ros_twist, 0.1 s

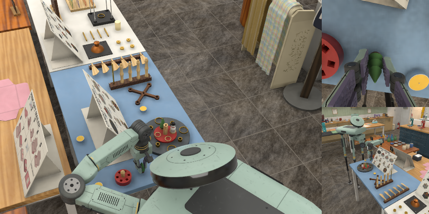R 517 -199 37, 0 0 -100, -32 -95 0, 22. Base. Camera -175 586 1430, 43 -57 -70, -78 -62 2

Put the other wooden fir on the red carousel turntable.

twist: {linear: {x: 0.000, y: 0.000, z: 0.000}, angular: {x: 0.00, y: 0.00, z: 0.00}}
gripper: {position: 0.016}
cmd_vel: {linear: {x: 0.000, y: 0.000}, angular: {z: 0.00}}
